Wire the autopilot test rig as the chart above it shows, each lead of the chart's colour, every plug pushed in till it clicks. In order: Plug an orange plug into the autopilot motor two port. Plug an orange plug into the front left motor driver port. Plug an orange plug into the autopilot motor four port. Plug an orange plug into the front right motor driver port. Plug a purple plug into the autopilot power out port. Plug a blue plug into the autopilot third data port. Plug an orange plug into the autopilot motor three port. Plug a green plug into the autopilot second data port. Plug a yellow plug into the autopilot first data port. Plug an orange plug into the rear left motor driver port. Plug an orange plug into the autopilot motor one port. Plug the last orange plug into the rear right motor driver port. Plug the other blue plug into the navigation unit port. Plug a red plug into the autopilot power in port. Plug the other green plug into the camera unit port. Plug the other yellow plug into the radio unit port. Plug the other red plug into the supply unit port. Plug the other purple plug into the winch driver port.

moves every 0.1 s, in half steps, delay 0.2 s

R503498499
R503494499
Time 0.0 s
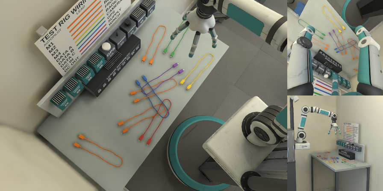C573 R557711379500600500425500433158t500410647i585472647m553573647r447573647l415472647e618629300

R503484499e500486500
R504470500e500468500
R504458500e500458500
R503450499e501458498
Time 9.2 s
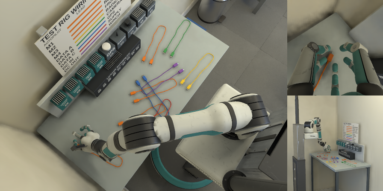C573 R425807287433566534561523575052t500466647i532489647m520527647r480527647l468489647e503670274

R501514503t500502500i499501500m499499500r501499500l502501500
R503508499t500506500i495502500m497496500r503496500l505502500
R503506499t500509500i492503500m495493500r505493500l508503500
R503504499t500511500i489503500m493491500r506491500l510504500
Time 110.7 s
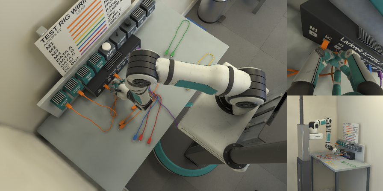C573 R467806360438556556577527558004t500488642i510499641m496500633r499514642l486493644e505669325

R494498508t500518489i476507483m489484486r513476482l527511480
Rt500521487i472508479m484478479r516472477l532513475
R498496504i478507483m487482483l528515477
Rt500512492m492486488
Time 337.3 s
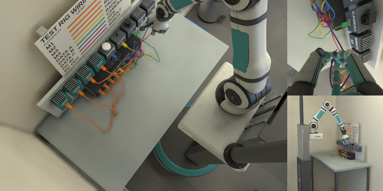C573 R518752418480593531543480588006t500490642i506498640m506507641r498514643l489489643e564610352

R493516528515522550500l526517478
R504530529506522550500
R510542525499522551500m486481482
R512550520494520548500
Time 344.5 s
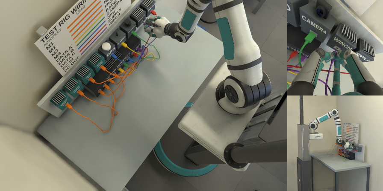C573 R511772432435553554574527562006t500490642i506498640m506508641r498514643l489489643e560638382

R493498505
R492498507
R489496508
R490496506
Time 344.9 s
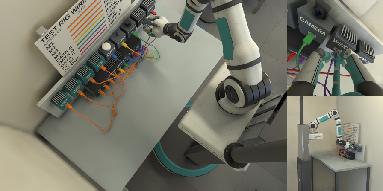C573 R510772433435553554574527562006t500490642i506498640m506508641r498514643l489489643e559639382

R493498505
hold
hold
hold
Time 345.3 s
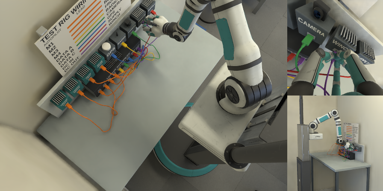C573 R509772433435553554574527562006t500490642i506498640m506508641r498514643l489489643e559639382

R487496509497500496500
R482492513494500495500
R479492516496498496500
R479494516499498497500
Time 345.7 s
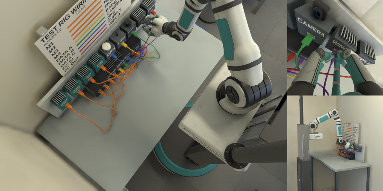C573 R509771434437556553575526561006t500490642i506498640m506508641r498514643l489489643e558637381

R483496512501500498500
hold
hold
R493498505i481506484m486481482l525516478
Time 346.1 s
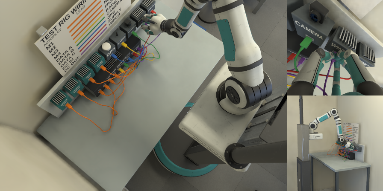C573 R508771434438559552575525561006t500491642i506498640m506508641r497514643l489489643e558636380

R497498501t500507495i490503492m491488490r506481487l517513487
R500496500t500493501i507497502m502503500r495497498l500506497
R501496498t500482505i520493507m510514505r487508503l486501503
R504494497t500482504i521494506m511515505r485510503l483501503
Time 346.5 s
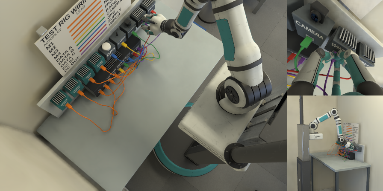C573 R508771434438558552575525561008t500489642i507497640m506508641r497515643l488489644e558636380

R508490493i517495505r487511503l484499503
R512484490i511497503r489507502l489501502
R515480488i508498503r497502501l497501501
R521478484t500498500i505498501m502503500r499500500l499501500
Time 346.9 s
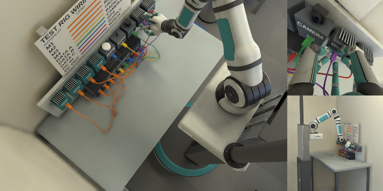C573 R509769433437558552575525562042t500471646i526492646m517522646r482525646l471490647e559634379

R529478479i502499500
R535476475500498500500
R540476469500496500500t500498500i501500499m501502500r500501500l499499500
R546472458497488501500t500495500i504499500m503504500r498504500l496498500
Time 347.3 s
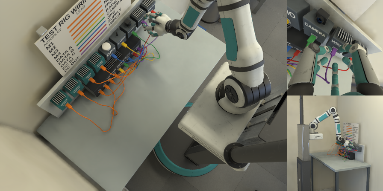C573 R515764429437558552574525562046t500469646i530490647m518525646r481525646l470491647e563629377

R550470449496478503500t500491500i508498500m505507500r496506500l492497500
R551472443499466502500r495506500
R549480437501458503500i505498500
R554484429502454505500
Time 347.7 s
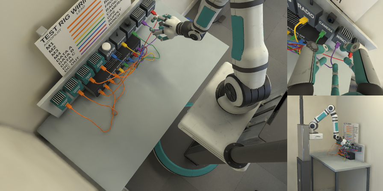C573 R525758418429558541563526573059t500462646i535489647m522530646r478530646l465489647e575622374

R557486421501452507500
R555486427502450505500
R548488435500452504500
R540490446500458504500
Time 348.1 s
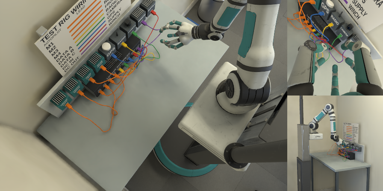C573 R536755401417554515533527590064t500460646i538488647m523532646r476532646l462488647e589621375

R533492456500464504500
R529496465501474503500
R522498473501482503500
R513498484500490500500
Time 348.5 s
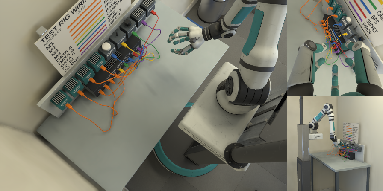C573 R544753391415552493508526596064t500460646i538488647m523532646r476532646l462488647e596621375

hold
hold
R501500498
hold
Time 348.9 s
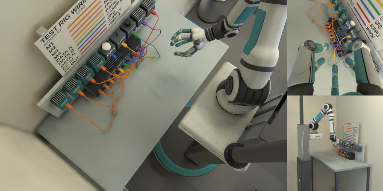C573 R545753389415552490504526596064t500460646i538488647m523532646r476532646l462488647e597621375

hold
hold
hold
hold
